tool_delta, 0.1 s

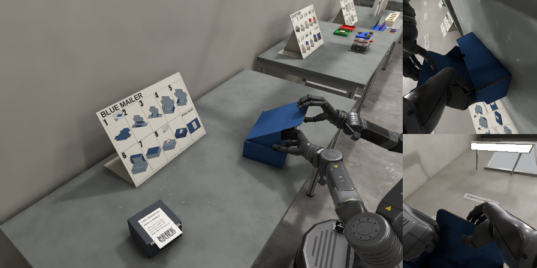R 384 568 901, -97 23 2, -23 -97 1, 39, tips 15 20 125, 21 73 125, 4 73 125, -12 74 122, -27 76 109. L 294 669 835, -88 25 40, -41 2 -91, 0, tips 16 -34 125, 22 -46 124, 4 -48 124, -12 -51 121, -27 -54 109. Base. Camera 1550, 0 60 80, 100 -1 0

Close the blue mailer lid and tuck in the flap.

R500500500500500500493t500504500i500495500m500495500r500495500l500495500 L501500500500500500500t504485495i498509496m500503498r500500500l500500500 B500500500
